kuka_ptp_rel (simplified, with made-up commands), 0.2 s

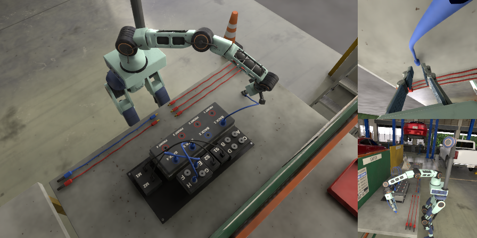R joints -43 75 -29 44 52 85 27, 492 430 63, -41 23 -88, -21 -97 -15, 28. Torso joints 381. Base. Camera 881 -370 1161, -39 31 -87, 63 78 -1

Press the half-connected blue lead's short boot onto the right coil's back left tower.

PTP_REL {A1 -0.56, A2 0.29, A3 0.20, A4 1.20, A5 -0.09, A6 -1.63, A7 -0.71}
